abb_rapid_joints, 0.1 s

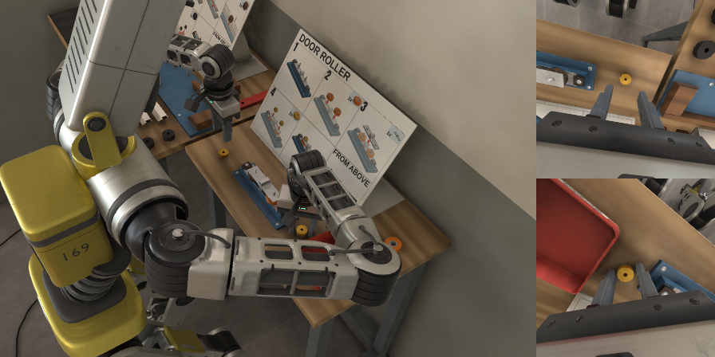R joints 80 36 -97 111 -102 81 -147, 387 -113 14, 0 0 -100, -68 73 0, 34. L joints 74 55 -76 122 83 -95 64, 366 202 87, 0 0 -100, 3 100 0, 41. Torso joints 344. Base. Camera -83 -646 970, 38 55 -74, 83 -56 1
T_ROB_R: MoveAbsJ [80.5,36.2,-97.5,110.5,-102.1,80.7,-147.2], vmax, fine, tool0;
T_ROB_R: g_MoveTo 34.4;
T_ROB_L: MoveAbsJ [74.1,55.3,-76.3,122.5,82.8,-95.1,64.3], vmax, fine, tool0;
T_ROB_L: g_MoveTo 41.4;
Set_torso [344.3];
Set_base [0.0,0.0,0.0];

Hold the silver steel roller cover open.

T_ROB_R: MoveAbsJ [80.5,36.2,-97.4,110.6,-102.1,80.7,-147.2], vmax, fine, tool0;
T_ROB_L: MoveAbsJ [74.2,55.1,-76.4,122.4,82.7,-95.1,64.4], vmax, fine, tool0;
T_ROB_L: g_MoveTo 36.5;
